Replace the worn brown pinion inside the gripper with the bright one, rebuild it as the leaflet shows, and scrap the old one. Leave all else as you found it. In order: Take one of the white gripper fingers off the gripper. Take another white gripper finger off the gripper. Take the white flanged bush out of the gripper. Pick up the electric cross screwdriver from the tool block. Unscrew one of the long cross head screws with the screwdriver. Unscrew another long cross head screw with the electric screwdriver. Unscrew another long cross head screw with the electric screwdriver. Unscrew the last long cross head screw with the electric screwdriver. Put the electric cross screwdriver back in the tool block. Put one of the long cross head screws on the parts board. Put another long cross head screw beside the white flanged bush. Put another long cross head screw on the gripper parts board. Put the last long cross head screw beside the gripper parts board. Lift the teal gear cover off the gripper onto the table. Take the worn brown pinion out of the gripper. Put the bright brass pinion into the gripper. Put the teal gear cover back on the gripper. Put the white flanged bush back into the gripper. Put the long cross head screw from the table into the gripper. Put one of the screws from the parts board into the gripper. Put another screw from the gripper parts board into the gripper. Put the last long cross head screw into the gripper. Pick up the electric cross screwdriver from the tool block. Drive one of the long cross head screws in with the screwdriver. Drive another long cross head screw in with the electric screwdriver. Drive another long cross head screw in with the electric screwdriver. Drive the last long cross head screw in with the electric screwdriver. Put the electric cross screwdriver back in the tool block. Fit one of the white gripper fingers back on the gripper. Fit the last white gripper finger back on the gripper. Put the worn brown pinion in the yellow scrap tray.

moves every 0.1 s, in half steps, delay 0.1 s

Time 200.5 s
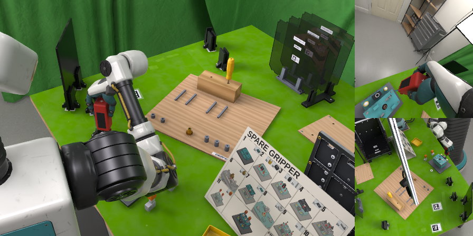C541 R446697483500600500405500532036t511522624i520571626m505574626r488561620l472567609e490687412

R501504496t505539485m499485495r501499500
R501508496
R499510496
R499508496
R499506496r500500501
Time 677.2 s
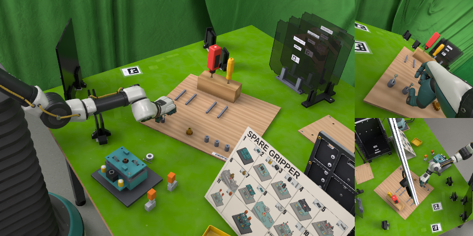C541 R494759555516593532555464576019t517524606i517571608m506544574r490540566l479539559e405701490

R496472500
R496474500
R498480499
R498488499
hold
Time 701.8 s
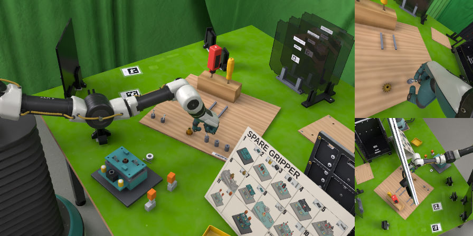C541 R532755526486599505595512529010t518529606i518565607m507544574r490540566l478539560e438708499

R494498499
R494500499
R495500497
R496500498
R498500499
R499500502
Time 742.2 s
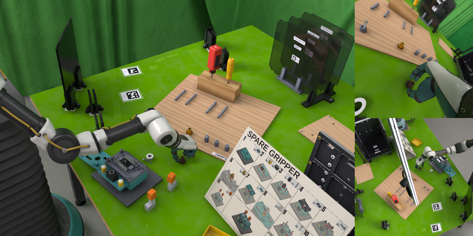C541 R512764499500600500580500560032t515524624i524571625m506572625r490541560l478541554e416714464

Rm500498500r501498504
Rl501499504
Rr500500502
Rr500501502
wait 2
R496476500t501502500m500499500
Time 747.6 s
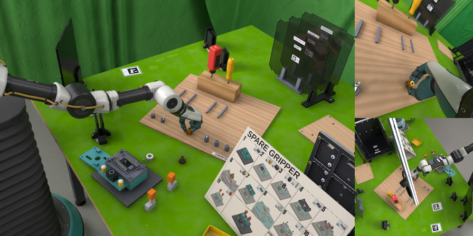C541 R519761537500600500591500541016t515531625i524563626m506562626r490540566l479539560e423699501

Rt500505500i500494500m500494500
Rt500505499i500493499m500494499
Rt500502499i500497499m500499499
Rt501508497i499496498m500497498r500500499l500500499
Rt501515495i498494498m500494497r500500497l500500497
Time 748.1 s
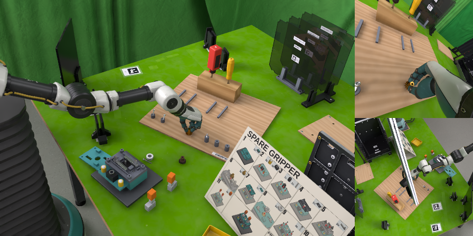C541 R519762537500600500591500541007t515535625i524556626m506556626r490540566l479539560e423699501

Rt502518493i498492497m500492496l501500497
Rt501517494i498491497r500500497
Rr500500497l501501498
R496494500m499492496l500500498
R496490500r500500497l500500498
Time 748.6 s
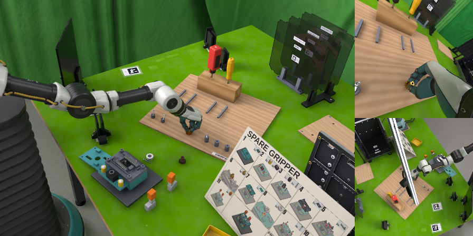C541 R519762537500600500591500541004t516537624i524557626m506555625r490540562l479540556e423699501

R496486498r500501497l500500498
R498480499
R496478498r500501497l500501498
R493472496
R488472492
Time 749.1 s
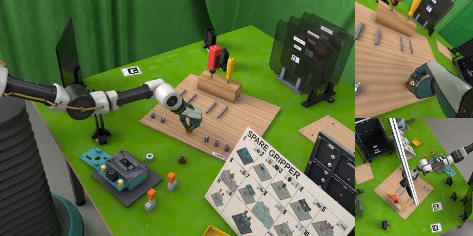C541 R519758537500600500591500541004t516537624i524557626m506555625r490541558l479540553e422700500

R486472488r500501499l500501498
R486480488
R489488495
Rr499502499
hold
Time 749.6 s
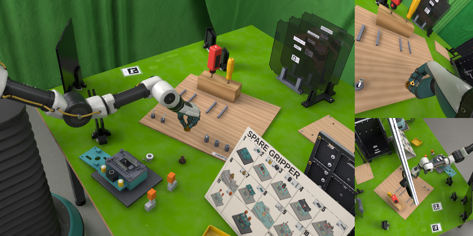C541 R517754534500600500591500541004t516537624i524557626m506555625r490542556l478542551e420705497

hold
hold
R496486498e501490498
R496472498e501474498
R496454498e501456498
R496444500e502446501
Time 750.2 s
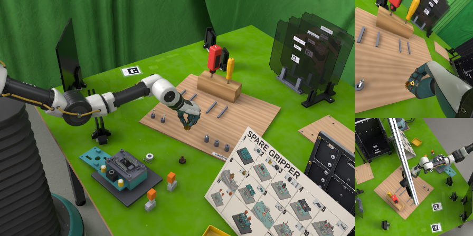C541 R517751534500600500591500541004t516537624i524557626m506555625r490543556l478542551e420704497

R496444500e502444501
R496452500e502446501
R497458501t500515495i498490496e502448501
R497460501e502450501
R497460501e502450501
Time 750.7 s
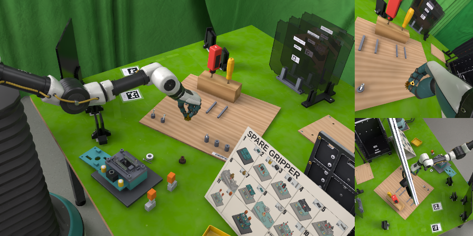C541 R517739534500600500591500541004t515537624i524556626m506555625r490543556l478542551e420691497

R496456500e500450500
R496454500e502450501
R496456500e502450501
R496462500e502452501
R496470498e502452501
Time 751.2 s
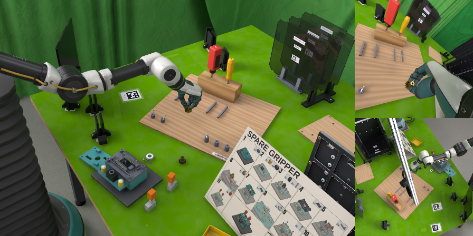C541 R517729534500600500591500541004t515537624i524556625m506555625r490543556l478542551e419679497

R498482499
hold
hold
hold
hold
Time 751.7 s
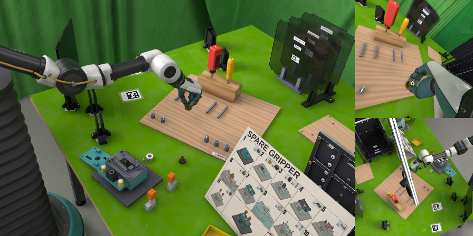C541 R517727534500600500591500541004t515537624i524556625m506555625r490543556l478542551e419673497

hold
R483496485500496500500
R466498470501492498500
R450502453501490498500
R441502444503488499500
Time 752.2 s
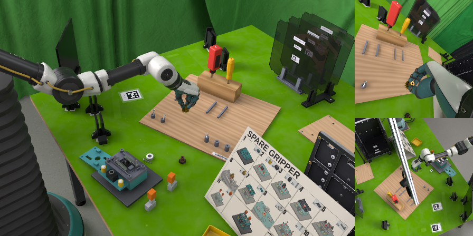C541 R513727530501600500590499545004t515537624i524556625m506555625r490543556l478542551e417678493

R435504441502486501500
R433506441500484500500
R433506441500484500500
R436506440503486499500
R437508438503486499500
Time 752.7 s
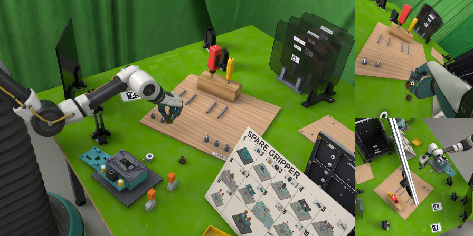C541 R497729515502600501583498555003t515537624i524556625m506555625r490543556l478542551e405693471

R438508436502486501500
R439506434502484501500
R441500435502484501500
R436500435502486501500
R435500437503486499500
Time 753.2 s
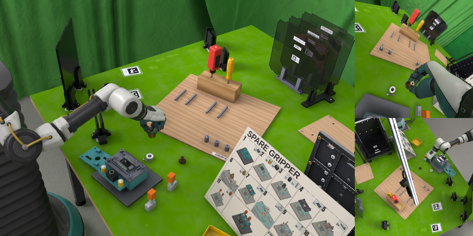C541 R482731498503600503575496566003t515537624i524556625m506555625r490543556l478542551e396693442

R436504435
R439506434500494500500t502515494m500493497
R441510435
R444514441
R459518462
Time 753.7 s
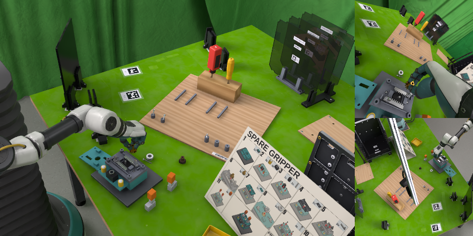C541 R466734481503600503571495570003t515538624i524556625m506555625r490543556l478542551e391672411

R478520482
R493512496
R498504499
hold
hold
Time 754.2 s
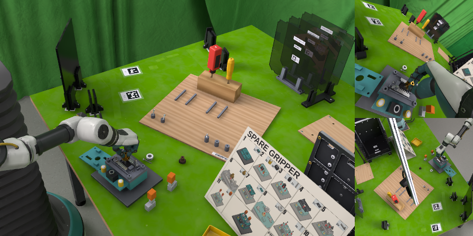C541 R462737477503600504571495570003t515538624i524556625m506555625r490543556l478542551e389665405

hold
hold
hold
R502498505
hold
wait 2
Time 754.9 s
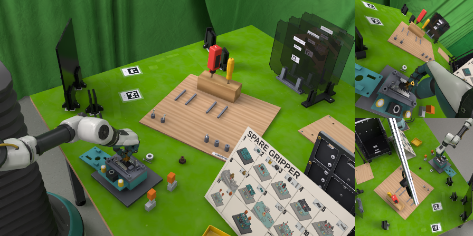C541 R462737477503600504571496570003t515538624i524556625m506555625r490543556l478542551e389666406

R498500504
R496504503
R496506503503500499500
R495508502
R495506502501500498500
R496504503
